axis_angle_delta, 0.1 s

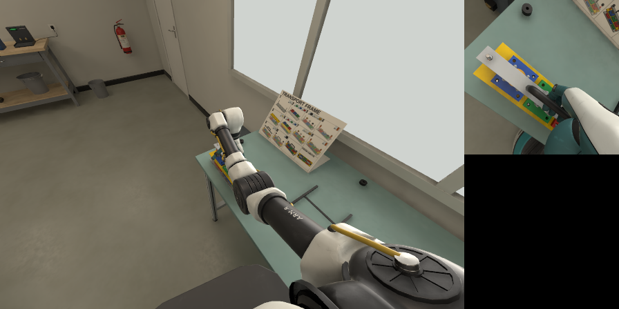R 593 -205 969, -14 61 -78, 15 -77 -62, 87, tips 16 -20 120, 23 80 105, 5 84 111, -13 79 106, -37 113 95. Base. Head -22 45. Camera 68 -34 1558, 65 -26 -71, -37 -93 0

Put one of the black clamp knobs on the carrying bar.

position: 0.2 -0.7 -0.4; rotation: -0.87 0.49 0.02 0.1; gripper: 8.8; thumb: 0.0 0.0 0.0; index: 0.0 0.0 0.0; middle: 0.0 0.0 0.0; ring: 0.0 0.0 0.0; little: 0.0 0.0 0.0
base: 0.0 0.0 0.0
